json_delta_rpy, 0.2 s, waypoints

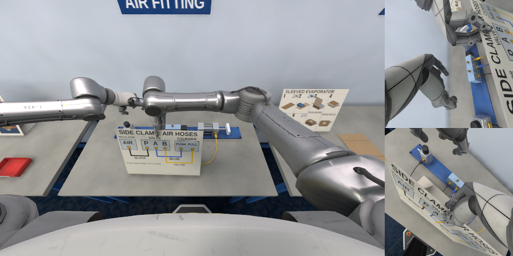R 481 171 262, -58 1 -82, 81 14 -57, 0, tips 17 41 133, 25 55 134, 5 52 134, -11 50 131. L 594 298 296, 31 15 -94, -44 90 0, 42, tips 12 -11 131, 16 -91 132, 7 -47 80, -11 -44 71. Base. Head 0 53. Camera 131 4 776, 60 0 -80, 0 -100 0

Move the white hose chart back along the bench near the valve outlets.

{"right": {"position": {"x": -0.4, "y": 0.3, "z": -8.3}, "rotation": {"roll": 0.4, "pitch": -1.9, "yaw": 0.0}, "thumb": {"thumb_x": -1.0, "thumb_y": 38.2, "thumb_z": -21.0}, "index": {"index_x": -5.5, "index_y": -23.6, "index_z": -12.9}, "middle": {"middle_x": 0.0, "middle_y": -10.0, "middle_z": -6.0}, "ring": {"ring_x": -0.6, "ring_y": -3.0, "ring_z": -2.0}}, "left": {"position": {"x": -0.2, "y": -0.3, "z": 0.1}, "rotation": {"roll": 0.0, "pitch": 0.1, "yaw": 0.0}, "thumb": {"thumb_x": -0.2, "thumb_y": 0.1, "thumb_z": 0.0}, "index": {"index_x": 0.5, "index_y": -0.5, "index_z": -0.7}, "middle": {"middle_x": -0.3, "middle_y": -0.2, "middle_z": -0.6}, "ring": {"ring_x": 0.0, "ring_y": 0.1, "ring_z": -0.6}}}
